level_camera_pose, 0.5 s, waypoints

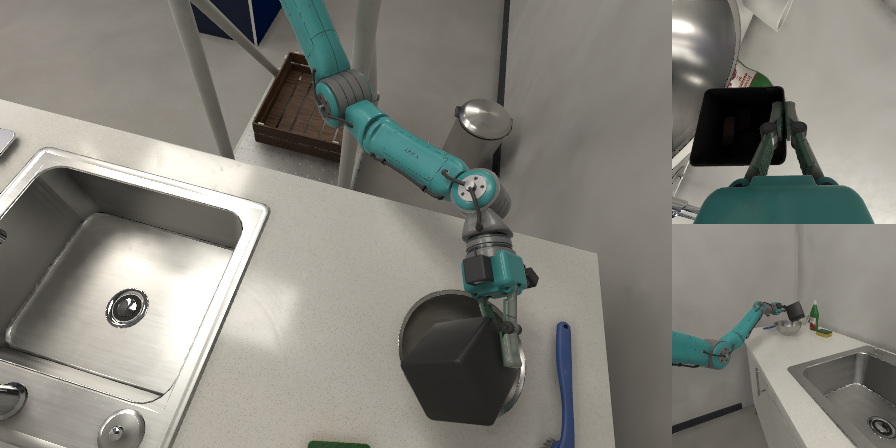R 251 485 79, -1 9 -100, 55 -83 -8, 2. Camera 1575, 5 87 48, 100 -6 0
R563621270499509400555417492002

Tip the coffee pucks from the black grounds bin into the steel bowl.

R570628271499500400578438499000
